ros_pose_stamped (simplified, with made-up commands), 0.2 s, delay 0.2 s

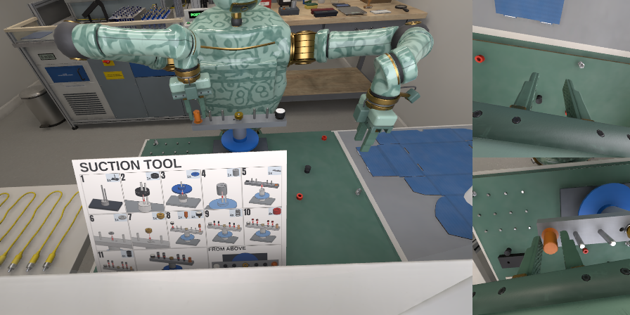R 375 -136 180, 1 2 -100, -15 99 2, 29. L 501 338 145, 1 0 -100, 100 -7 1, 39. Base. Camera 986 -5 577, -72 -2 -70, 2 100 -5
right_pose: {position: {x: 0.3753, y: -0.1360, z: 0.1797}, orientation: {x: -0.076, y: 0.997, z: 0.012, w: 0.006}}
right_gripper: {position: 0.0285}
left_pose: {position: {x: 0.5005, y: 0.3380, z: 0.1455}, orientation: {x: 0.732, y: 0.681, z: 0.003, w: 0.004}}
left_gripper: {position: 0.0387}
base: {forward: 0.0000, left: 0.0000, turn_left: 0.000}

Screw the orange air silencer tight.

right_pose: {position: {x: 0.3752, y: -0.1362, z: 0.1791}, orientation: {x: -0.275, y: 0.961, z: 0.009, w: 0.009}}
right_gripper: {position: 0.0000}
left_pose: {position: {x: 0.5005, y: 0.3382, z: 0.1455}, orientation: {x: 0.732, y: 0.681, z: 0.003, w: 0.005}}
